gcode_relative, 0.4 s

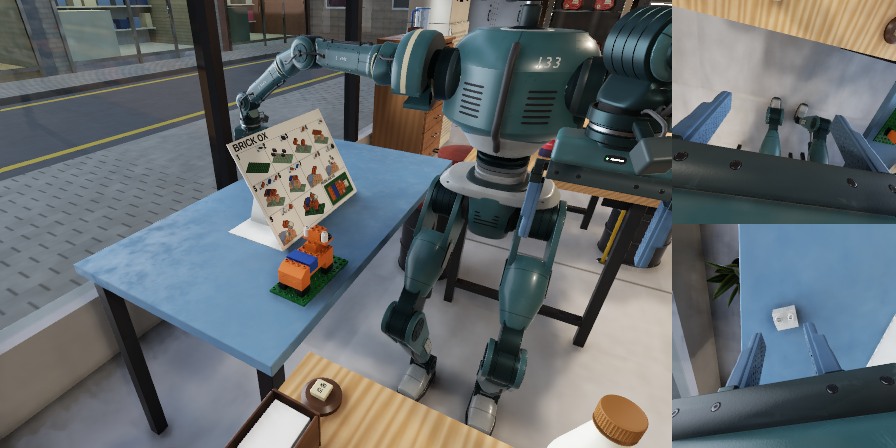R 20 -791 76, 1 1 -100, -36 93 0, 43. L 512 169 332, 0 0 -100, 0 -100 0, 110. Base. Camera 991 117 575, -74 -44 -50, -51 86 0

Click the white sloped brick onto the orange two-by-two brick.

T1 G91 G1 X1.1 Y0.6 Z-23.5
